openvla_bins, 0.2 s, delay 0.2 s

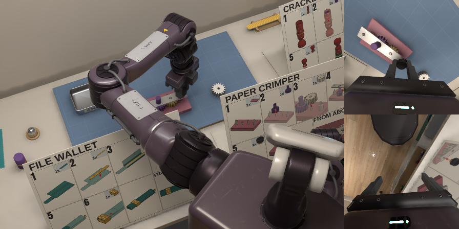R 372 176 1563, 2 52 85, -79 -51 33, 110. L 31 -75 1766, 2 52 85, 56 -71 43, 27. Base. Camera 2345, -2 -52 -85

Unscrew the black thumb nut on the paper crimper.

128 128 128 128 128 128 255 127 128 128 126 83 56 48 128 128 128
